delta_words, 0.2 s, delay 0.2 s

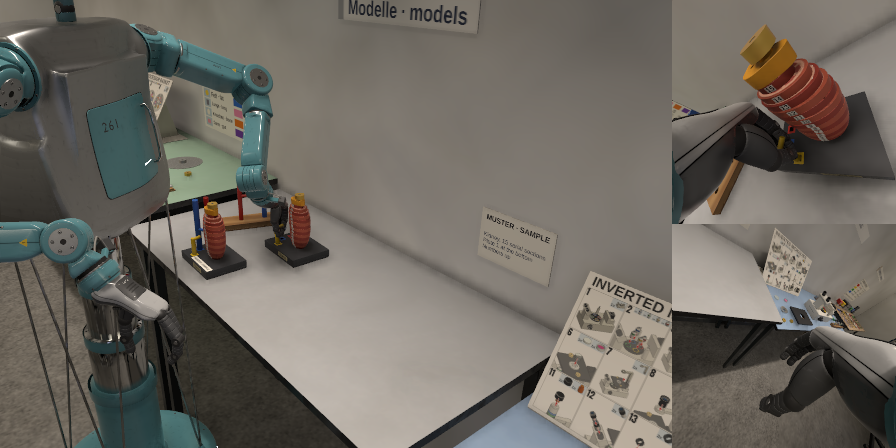R -301 574 777, 1 100 0, 97 -1 -24, 65, tips 15 7 125, 21 87 126, 4 87 125. L -162 689 1482, 0 100 0, -35 0 -94, 0, tips 18 -42 123, 21 -53 124, 4 -55 126. Base. Camera 750, 0 41 91, 100 0 0

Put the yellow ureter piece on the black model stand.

R close 1t500501500i500499500m500500500 L down 1 tipaway 0 open 12t496510502i500493502m500494500
